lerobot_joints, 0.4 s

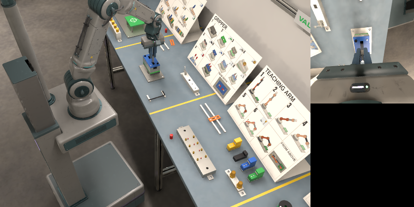R joints 12 21 23 113 -9 48 -62, 503 61 141, 1 3 -100, -98 22 0, 9. Torso joints 526. Base. Camera -222 -993 1160, 39 55 -74, 82 -58 0
{"j1.pos": 11.7, "j2.pos": 20.6, "j3.pos": 22.6, "j4.pos": 113.1, "j5.pos": -8.7, "j6.pos": 47.5, "j7.pos": -62.2, "grip.pos": 8, "t1.pos": 525.5, "forward.pos": 0.0, "left.pos": 0.0, "turn_left.pos": 0.0}

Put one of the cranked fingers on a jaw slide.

{"j1.pos": 12.3, "j2.pos": 20.6, "j3.pos": 22.4, "j4.pos": 113.6, "j5.pos": -8.7, "j6.pos": 47.0, "j7.pos": -62.9, "grip.pos": 0, "t1.pos": 525.5, "forward.pos": 0.1, "left.pos": 0.0, "turn_left.pos": 0.0}
